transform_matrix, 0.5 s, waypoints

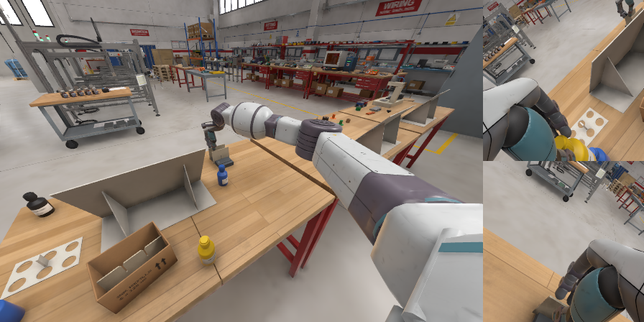R 996 -378 945, 0 0 -100, 100 -1 0, 12, tips 21 42 153, 30 74 155, 6 75 155. L 580 382 1157, 0 0 -100, -94 34 0, 20, tips 21 -37 153, 30 -75 154, 6 -78 154. Base. Head -34 34. Camera 208 -50 1413, 68 -46 -57, -56 -83 0
right matrix: 0.006 1.000 -0.001 0.996 1.000 -0.006 0.000 -0.378 0.000 -0.001 -1.000 0.945; gripper: 0.012; thumb: 0.021 0.042 0.153; index: 0.030 0.074 0.155; middle: 0.006 0.075 0.155
left matrix: -0.338 -0.941 -0.002 0.580 -0.941 0.338 -0.002 0.382 0.002 0.001 -1.000 1.157; gripper: 0.020; thumb: 0.021 -0.037 0.153; index: 0.030 -0.075 0.154; middle: 0.006 -0.078 0.154
base: 0.000 0.000 0.000
head: -0.599 0.602

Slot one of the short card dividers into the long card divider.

right matrix: 0.004 1.000 0.000 0.996 1.000 -0.004 -0.001 -0.377 -0.001 0.000 -1.000 0.938; gripper: 0.009; thumb: 0.021 0.044 0.153; index: 0.030 0.071 0.155; middle: 0.006 0.072 0.155
left matrix: -0.338 -0.941 -0.002 0.580 -0.941 0.338 -0.001 0.383 0.002 0.001 -1.000 1.157; gripper: 0.005; thumb: 0.022 -0.052 0.149; index: 0.029 -0.069 0.152; middle: 0.007 -0.069 0.151
